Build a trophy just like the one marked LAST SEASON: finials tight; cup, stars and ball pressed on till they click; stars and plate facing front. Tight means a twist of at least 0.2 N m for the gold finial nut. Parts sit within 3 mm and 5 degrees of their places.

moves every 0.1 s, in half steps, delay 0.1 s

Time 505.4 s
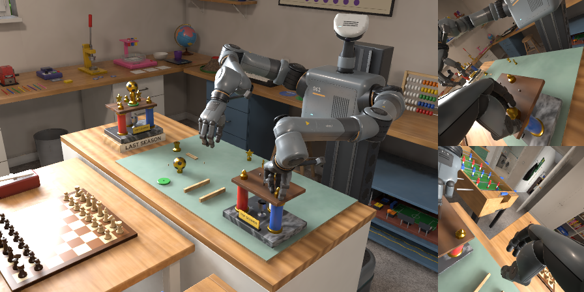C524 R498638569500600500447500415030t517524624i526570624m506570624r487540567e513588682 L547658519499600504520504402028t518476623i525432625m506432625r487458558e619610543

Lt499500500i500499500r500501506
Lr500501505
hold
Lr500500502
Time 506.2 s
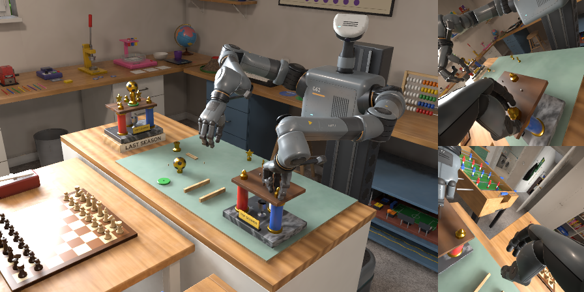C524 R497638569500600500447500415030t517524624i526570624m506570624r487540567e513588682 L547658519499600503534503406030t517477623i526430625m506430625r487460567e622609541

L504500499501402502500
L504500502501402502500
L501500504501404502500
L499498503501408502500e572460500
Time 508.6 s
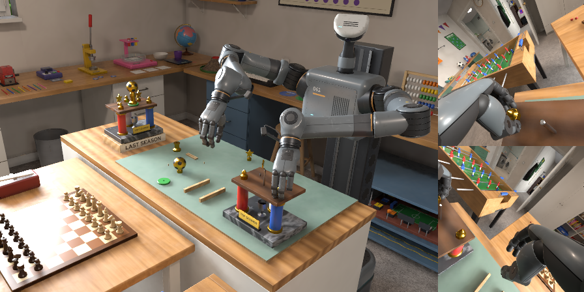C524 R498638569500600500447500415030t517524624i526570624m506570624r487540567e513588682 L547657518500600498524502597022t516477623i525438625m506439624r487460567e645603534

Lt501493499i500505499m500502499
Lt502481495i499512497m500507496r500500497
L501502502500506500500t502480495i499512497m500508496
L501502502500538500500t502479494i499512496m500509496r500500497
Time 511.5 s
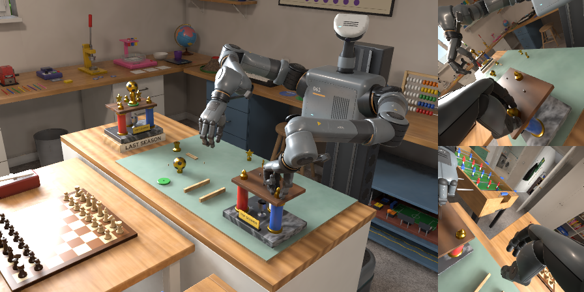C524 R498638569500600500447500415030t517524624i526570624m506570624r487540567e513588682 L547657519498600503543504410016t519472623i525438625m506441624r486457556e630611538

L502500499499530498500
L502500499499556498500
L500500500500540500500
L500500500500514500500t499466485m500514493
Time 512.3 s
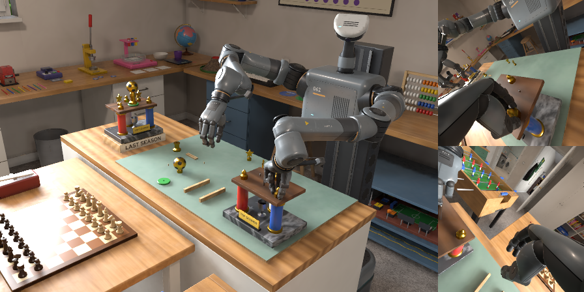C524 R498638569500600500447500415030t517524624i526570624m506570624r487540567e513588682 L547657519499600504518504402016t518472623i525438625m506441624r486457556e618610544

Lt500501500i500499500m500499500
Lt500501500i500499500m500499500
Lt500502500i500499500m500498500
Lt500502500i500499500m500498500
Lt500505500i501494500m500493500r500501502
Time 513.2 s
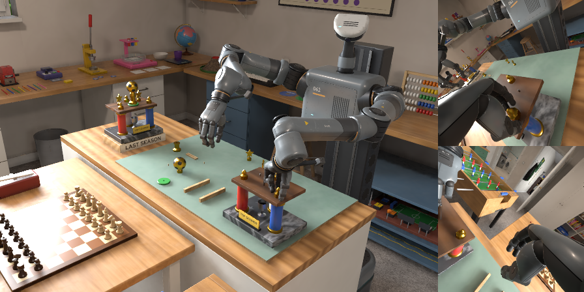C524 R498638569500600500447500415030t517524624i526570624m506570624r487540567e513588682 L547658519499600504518504402033t518478623i526429625m506430624r487458561e618610544

Lt499499500r500501504
Lr500501503
hold
hold
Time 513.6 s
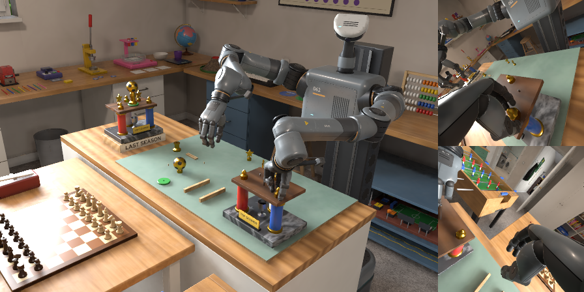C524 R498638569500600500447500415030t517524624i526570624m506570624r487540567e513588682 L547658519499600504518504402031t517477623i526430625m506430624r487460566e618610544

Re500500500 L500500500500462500500e561494469
L500500500500422500500
L507500500500406500500
L504498499501402502500e620484468
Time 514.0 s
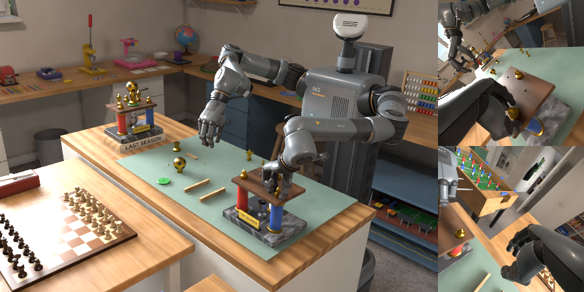C524 R498638569500600500447500415030t517524624i526570624m506570624r487540567e513588682 L547658518499600502552502415031t517477623i526430625m506430624r487460567e630610538

L501498502501402502500
L498498504501404502500
L499500503499410503500
L501500502499418503500e551464505
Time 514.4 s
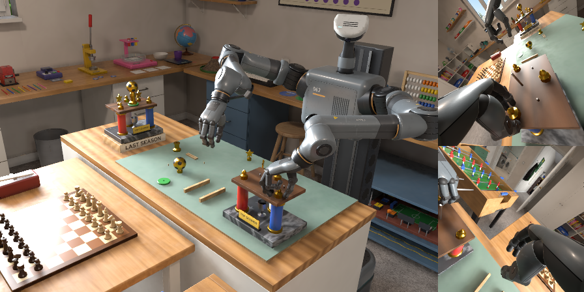C524 R498638569500600500447500415030t517524624i526570624m506570624r487540567e513588682 L547657518499600501596501472031t517477623i526430625m506430624r487460567e653605533

L501500502501422504500
L498498504499422503500
L498500504501422502500e503520498
L499500503501414502500
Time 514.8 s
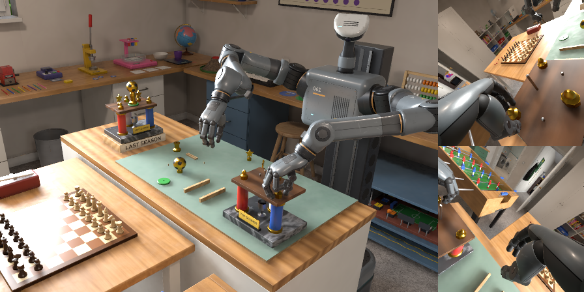C524 R498638569500600500447500415030t517524624i526570624m506570624r487540567e513588682 L547657518499600499595502531031t517477623i526430625m506430624r487460567e661599534

L500502500498406501500
L498500501497404499500
L498500501500408500500
L498498501498440501500
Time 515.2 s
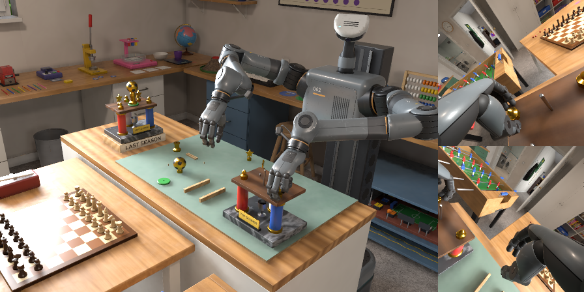C524 R498638569500600500447500415030t517524624i526570624m506570624r487540567e513588682 L547658518499600499545501589031t517477623i526430625m506430624r487460567e651605534

L500498500497478499500
L502500499
Lt500499500i500502500m500502500
Lt500496500i500505500m500505500
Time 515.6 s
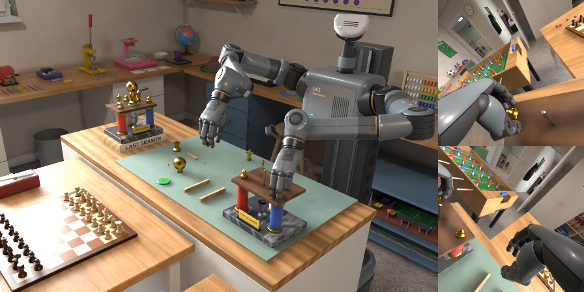C524 R498638569500600500447500415030t517524624i526570624m506570624r487540567e513588682 L547658518499600498536502593031t517477623i526430625m506430624r487460567e648605534

hold
Lt500500501i500505500m500505500
Lt500502500i500505500m500505500
Li500505500m500505500
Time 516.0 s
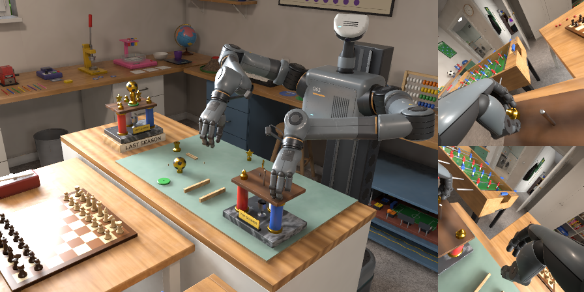C524 R498638569500600500447500415030t517524624i526570624m506570624r487540567e513588682 L547658518499600498536502593023t516475624i525436625m506436624r487460567e648605534

Li500501500m500505500
Li500499500m500505500
Lt501488498i500506498m500504498r500500499
Lt502475494i499513496m500510495r500500497
Lt504464486i498519493m500516491
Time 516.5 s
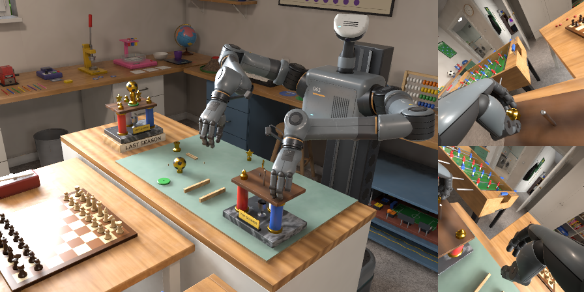C524 R498638569500600500447500415030t517524624i526570624m506570624r487540567e513588682 L547658518499600498536503593020t517475623i525438625m506440625r487460566e648605534

Lt504469488i499516494m500515492r500500497
L500500500500504500500t504475491i499514495m500512494r500500497
L500500500500538500500r500500497
L500500500500576500500r500500497e557488498
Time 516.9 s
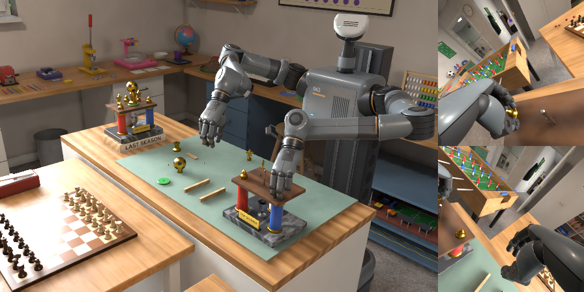C524 R498638569500600500447500415030t517524624i526570624m506570624r487540567e513588682 L547658518499600498541502591017t516473623i525439625m506440624r487460562e651605533

L500498500500562500500t503471489i499516494m500513493r500500497
Lt500468487i498519492m500514492
L498498501500504500500t499465485i498522491m500515492r500499498
R498500504 L497498502t498465485
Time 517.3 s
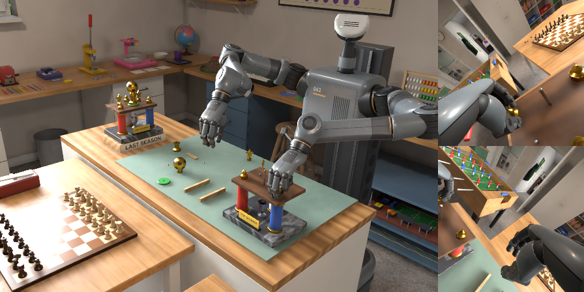C524 R498638568500600500447500415030t517524624i526570624m506570624r487540567e513588682 L548658518499600498569502572016t522472623i525438625m506442624r487460559e657603533

Lr500499499
Lt498465485r500499499
R499500498
hold
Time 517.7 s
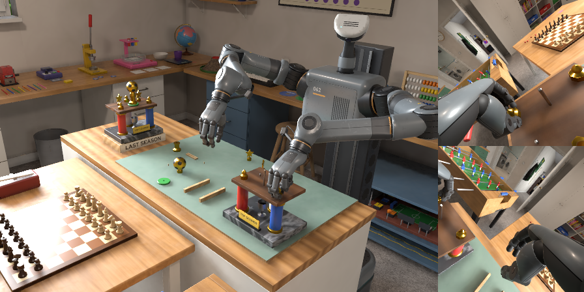C524 R498638569500600500447500415030t517524624i526570624m506570624r487540567e513588682 L548658518499600498569502572016t521472623i525438625m506442624r487458557e657603533

L498498501500504500500
L498500501500526500500t497465484r500499499
L498500501500548500500
L498498501501538502500
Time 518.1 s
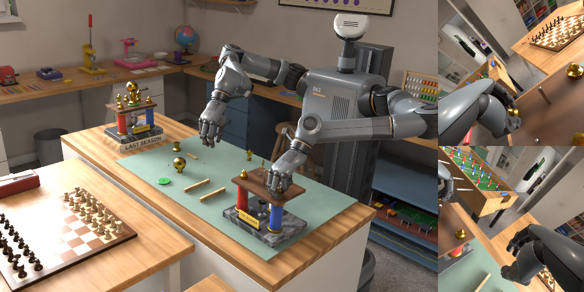C524 R498638569500600500447500415030t517524624i526570624m506570624r487540567e513588682 L547658518499600498575502566016t520472623i525438625m506442624r487458557e658603533

hold
hold
L497500502500530500500
L497498502500552500500
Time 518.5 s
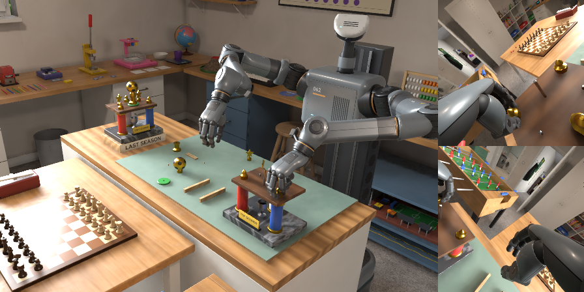C524 R498638569500600500447500415030t517524624i526570624m506570624r487540567e513588682 L547658518498600499586503551016t518472623i525438625m506441624r486457556e661603534

L498498501500538500500
hold
hold
Lt498465485m500514493
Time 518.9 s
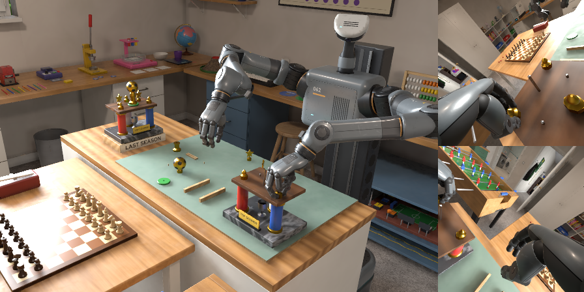C524 R498638568500600500447500415030t517524624i526570624m506570624r487540567e513588682 L547658518497600499595503531016t518472623i525438625m506441624r486457556e662603534

L498498501500506500500
L499498503500528500500
L499498503500548500500
L499498503500538500500
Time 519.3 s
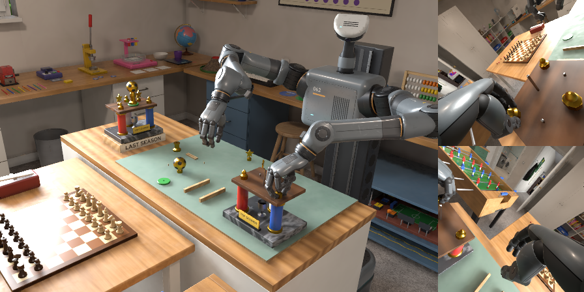C524 R498638569500600500447500415030t517524624i526570624m506570624r487540567e513588682 L547658518497600499597503523016t518472623i525438625m506441624r486457556e662603534

hold
L499498506
L500498507t509470487i498523490m500510494
Lt510482494i498520493m500509497
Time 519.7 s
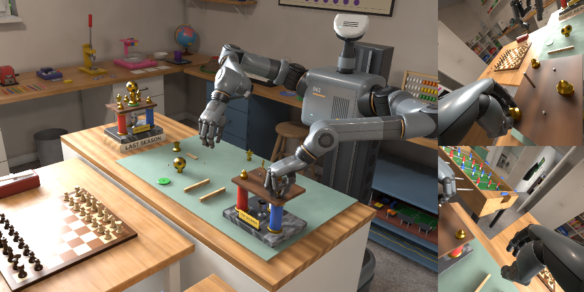C524 R498638568500600500447500415030t517524624i526570624m506570624r487540567e513588682 L547657517496600500600504507000t505460618i525439625m506447622r486457556e661603534

R502498503 Lt503500501i500505499m500503499
Lt500508502i500497500m500499500
Lt500509502i500495500m500498499
Lt500509502i500495500m500498500
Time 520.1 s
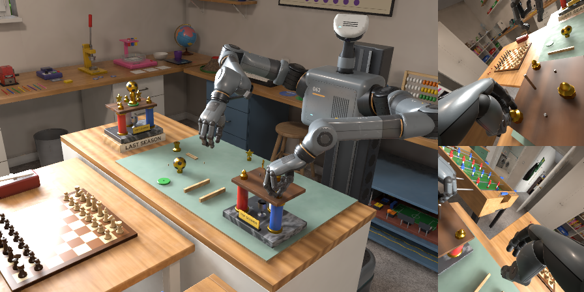C524 R498638568500600500447500415030t517524624i526570624m506570624r487540567e513588682 L546657518496600499600504507000t505458618i525440625m506445623r486457556e660603534

Lt501508502i500496500m500498500
Lt503510502i501494500m500493500r500501502
Lt506513503i501494500m500487501r500501505
Lt508514504m500485502r500501505
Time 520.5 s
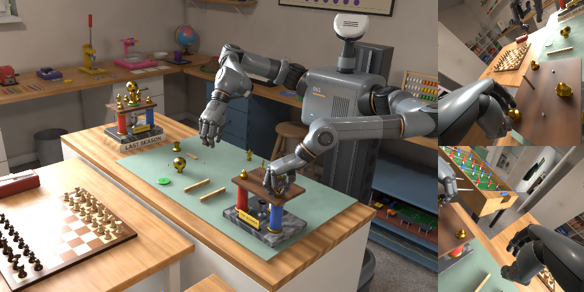C524 R498638569500600500447500415030t517524624i526570624m506570624r487540567e513588682 L547657518496600500600504506013t505467619i525434625m506441623r486457556e661603534

Lt511511503m500493501r500501505
Lt508502502m500499501r500501505
Lt504497500r500501505
Lt500495500
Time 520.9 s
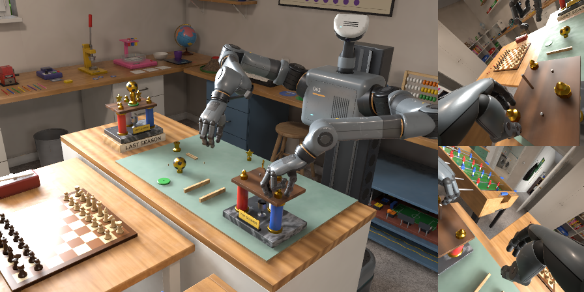C524 R498638569500600500447500415030t517524624i526570624m506570624r487540567e513588682 L547657519497600500600503507036t516481624i526430625m506429624r487459563e661603534

hold
hold
hold
L500500500501466497500
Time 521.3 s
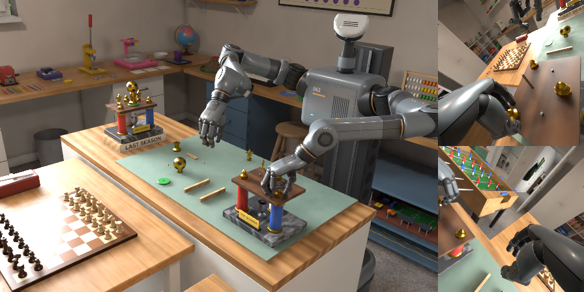C524 R498638569500600500447500415030t517524624i526570624m506570624r487540567e513588682 L547657518497600500600503507031t516477624i526430625m506430625r487460566e661603534

L499502503501432497500e502514499
L498498504498436501500e501530497
L498498501499466503500
hold
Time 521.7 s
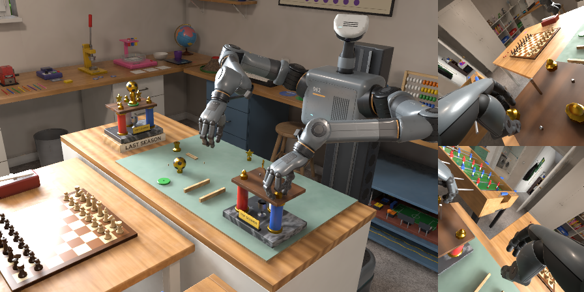C524 R498638569500600500447500415030t517524624i526570624m506570624r487540567e513588682 L547657518498600499589502545030t516476624i526430625m506430625r487460566e661606533

hold
Lt501495500i500505500m500505500
hold
Lt501500500i500505500m500505500
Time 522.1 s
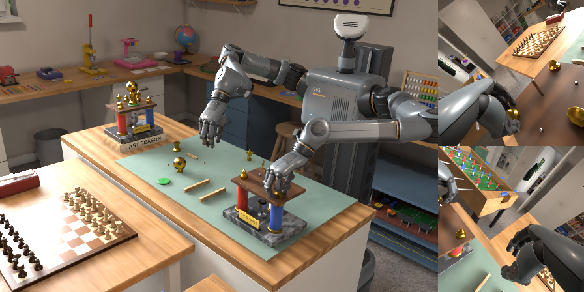C524 R498638569500600500447500415030t517524624i526570624m506570624r487540567e513588682 L547657518498600499589502545027t516475624i525432625m506432625r487460566e661607533

Lt500501500i500505500m500505500
Li500505500m500505500
Li500505500m500506500
Li500501500m500506500
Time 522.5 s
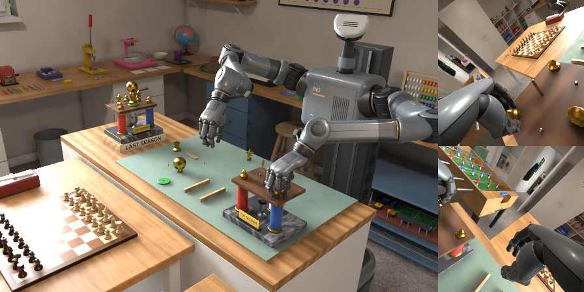C524 R498638569500600500447500415030t517524624i526570624m506570624r487540567e513588682 L547657518498600499589502545021t517477624i525438625m506440626r487460566e661607533

Lt501485497i500506498m500505497r500500499
Lt503470490i499513495m500511493r500500497
Lt504464486i499517493m500515491
L501500502500516500500r500500497
L501500502500548500500t505466486i499518493m500517492r500500497
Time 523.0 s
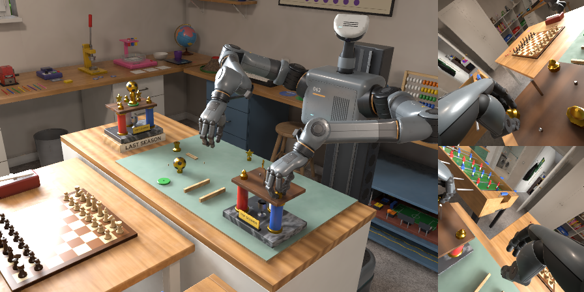C524 R498638569500600500447500415030t517524624i526570624m506570624r487540567e513588682 L547658519498600499590502544017t516473623i525439624m506440624r487460564e661607533

L501500502500570500500t505465486i498519493r500500497
L499500503500552500500t503463483i498522491m500518490r500500497e496492501
L499500506500522500500t500463484m500517491r500500497
Lt498463483m500516491
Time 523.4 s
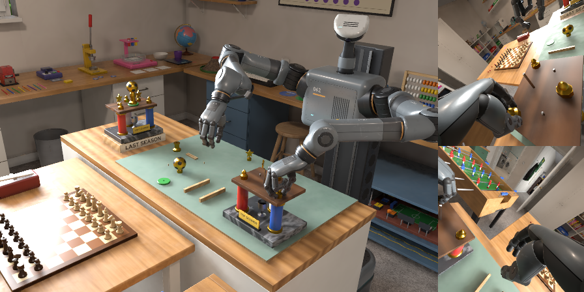C524 R498638568500600500447500415030t517524624i526570624m506570624r487540567e513588682 L547658518497600500600503508015t523471623i525437625m506442624r487459560e661605533

R501498504 Lt497464483r500499498
hold
R499500503
Lt496464484r500499499
hold
L497498507500504500500
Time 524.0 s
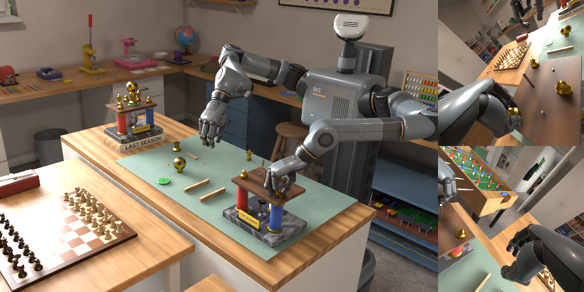C524 R498638569500600500447500415030t517524624i526570624m506570624r487540567e513589682 L547658518497600500600503508015t522471623i525437625m506442624r487458557e661605533

R500498500 L500500507500524500500t495464483r500499499
L500500507500548500500
L500498507500542500500
L500498507500520500500t494464484i498524490m500515492
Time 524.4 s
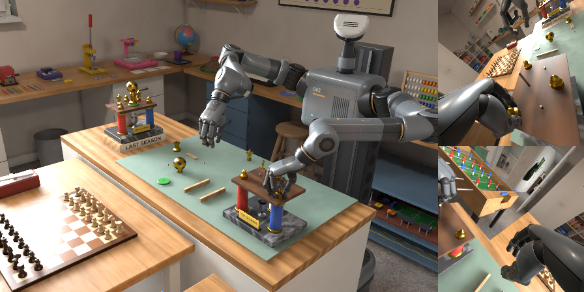C524 R498638568500600500447500415030t517524624i526570624m506570624r487540567e513588682 L547658518497600501599503487015t522471623i525437625m506442624r486457556e659606533

hold
hold
Lt512470487i498528488m500514493
Lt513477490i498520492
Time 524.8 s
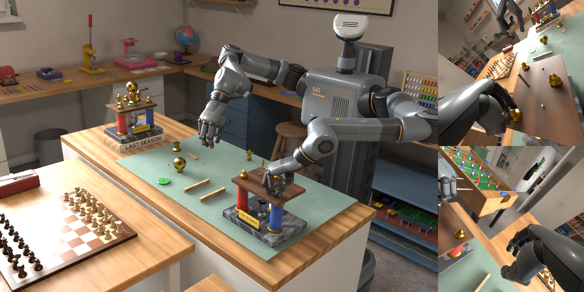C524 R497638568500600500447500415030t517524624i526570624m506570624r487540567e513588682 L546657518496600501598504482000t505455617i524442624m506446622r486457556e658607533

L509506506t511486495i499511495m500508496r500501503
L513510506t511506503i500496499m500493500r500501505
R506498501 L513508506t509521506i501486501m500484502r500502508
L512506507t508526507i501485501m500485502
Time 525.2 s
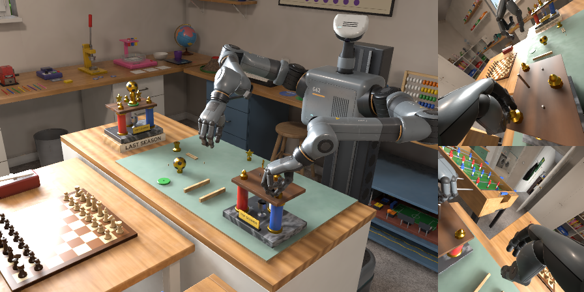C524 R498638568500600500447500415030t517524624i526570624m506570624r487540567e513588682 L546657518495600500598504482001t507455617i525438624m506438623r487458561e658607533

L509504511t509529507m500490501r500501505
R501496504 L506508508t510525504i500496500
R498500501 Lt509511501
L499500498t502498500i500501500r500500501
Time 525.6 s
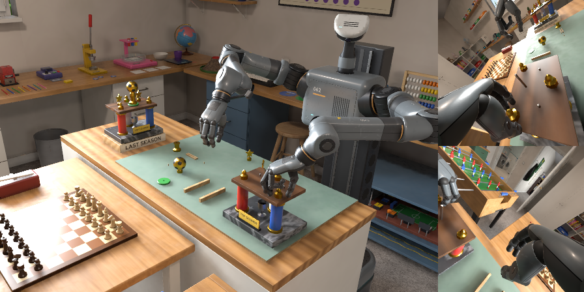C524 R498637569500600500447500415030t517524624i526570624m506570624r487540567e513589682 L548657519497600501598504482041t517485624i526427625m506428625r487459566e659607533

R498500501 L500498500499500498500t499493499
hold
hold
R494500499500496500500 L500490500t500501500i500497500m500497500
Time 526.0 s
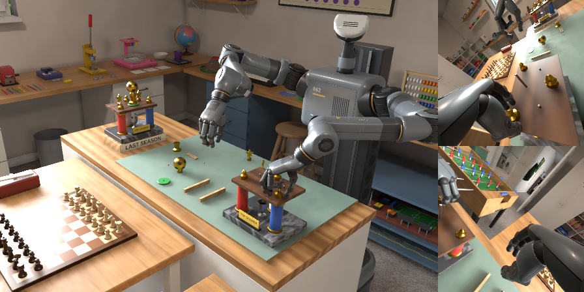C524 R498638569500600500447500415030t517524624i526570624m506570624r487540567e513589682 L547657519497600500598503482035t517480623i526428625m506428625r487459567e658607533

R488500496500492500500 L498478501t500502500
R478500496500486500500 L493460507500504500500
R467500498500480500500 L485444517500508500500m500499500
R459500496500474500500 L470442534500514500500
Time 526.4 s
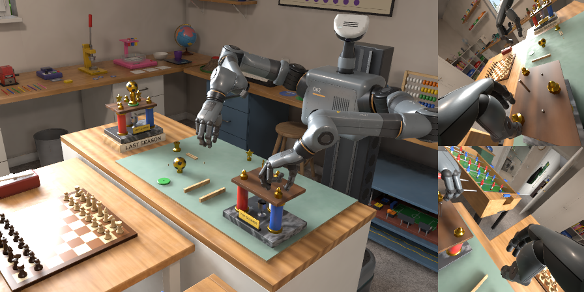C524 R494638568500600500454500411030t517524624i526570624m506570624r487540567e513589682 L546651520497600501598503480040t517481623i526425625m506425625r487459567e657606533

R452500496500472500500e498506487 L455446551500520500500e452482503
R448500494500470500500 L444464564502526499500e437486506
R448500494500470500500 L439478567502530499500
R451500494498470501500 L439498567500528500500
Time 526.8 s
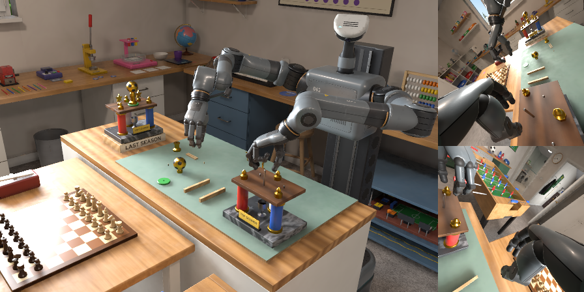C524 R484638567500600501475501403030t517524624i526570624m506570624r487540567e512591679 L536641532498600502593503464040t517481623i526425625m506425625r487459567e648602534

R453500495498472501500 L444512561500526500500
R463500495500478500500 L457520548500520500500
R474500498501482502500 L472522533501514502500
R487498499 L486518519499508503500
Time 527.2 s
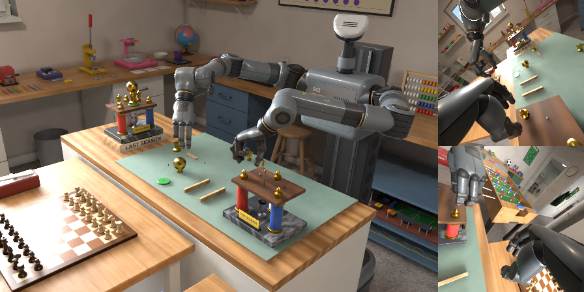C524 R474638566500600500494500400030t517524624i526570624m506570624r487540567e512596672 L525644544498600502585503448040t517481623i526425625m506425625r487459567e633605537

R494498499500496500500 L496508508
L499502503500500500500
hold
L500500500
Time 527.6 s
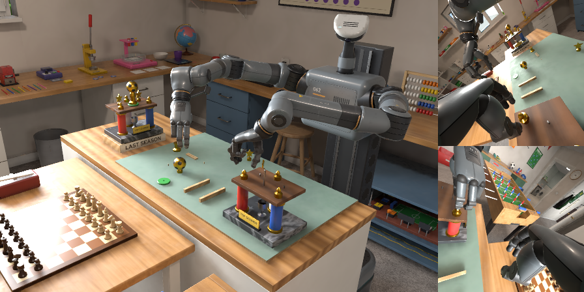C524 R473638566500600500497500400030t517524624i526570624m506570624r487540567e513597669 L523645546498600502584503446040t517481623i526425625m506425625r487459567e631607538

hold
hold
L501508502t500497500i500503500m500503500
L498518504t500496500m500502500
L496532505t501484497i499508498m500507498r500500498
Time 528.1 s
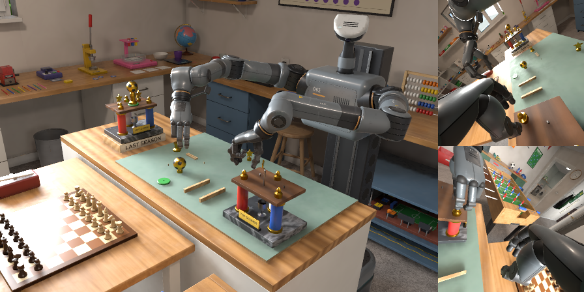C524 R473638566500600500497500400030t517524624i526570624m506570624r487540567e513597669 L523647546498600502584503446037t517480623i526427625m506427625r487459567e631607538

L496542505t500497500i500503500m500503500r500501500e500512500
L498542504t501490498i499506499m500506499r500500499e499512498
L499534503t499505502i500499501m500499501r500500501e499512498
L501524502t499505501
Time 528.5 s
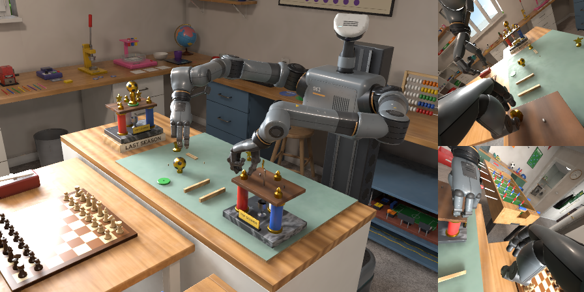C524 R473638566500600500497500400030t517524624i526570624m506570624r487540567e513596669 L523655547498600502584503446021t518470622i525433624m506432624r487460566e631610538

L500512500500496500500
L499506498500468500500t500503500
L500500500500438500500t500501500i500499500
L501498502498424501500
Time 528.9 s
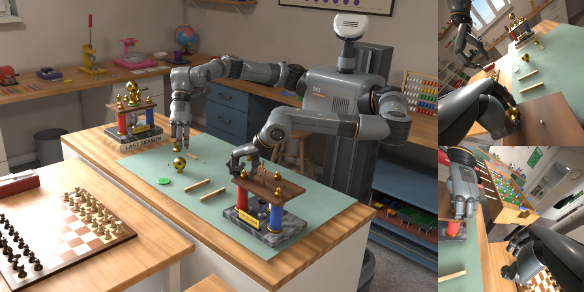C524 R473638566500600500497500400030t517524624i526570624m506570624r487540567e513597669 L522658546498600502592502461030t516476623i526431625m506430625r487460567e633610537

L499500503499422503500
L499500503501424502500
L498500501500428500500
L497500499498454501500
